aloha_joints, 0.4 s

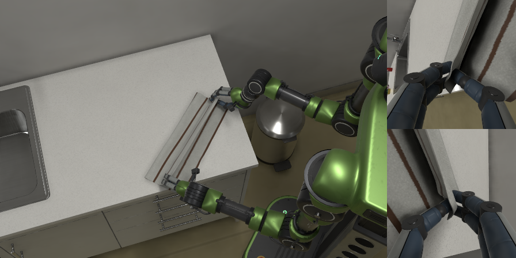R joints 2 -4 92 17 -72 -1, 581 -182 48, 84 14 -53, 55 -25 80, 0, tips 0 -3 146, 12 6 147, -12 4 147. L joints 5 -4 93 18 -73 -5, 577 202 48, 84 -15 -53, -55 -25 -80, 0, tips 0 6 146, 12 -4 148, -12 -2 147. Torso joints 816. Camera 148 768 1951, 21 -38 -90, -88 -48 -1
[0.092, -0.078, 1.619, 0.319, -1.276, -0.082, 0.00, 0.000, 0.006, 0.146, 0.012, -0.004, 0.148, -0.012, -0.002, 0.147, 0.031, -0.073, 1.612, 0.299, -1.252, -0.024, 0.00, 0.000, -0.003, 0.146, 0.012, 0.006, 0.147, -0.012, 0.004, 0.147, 0.816]

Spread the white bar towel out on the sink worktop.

[0.100, -0.132, 1.646, 0.322, -1.254, -0.099, 0.00, 0.000, -0.016, 0.133, 0.012, 0.016, 0.138, -0.012, 0.016, 0.138, 0.035, -0.129, 1.642, 0.307, -1.233, -0.036, 0.00, 0.000, 0.020, 0.132, 0.012, -0.013, 0.138, -0.012, -0.013, 0.138, 0.816]
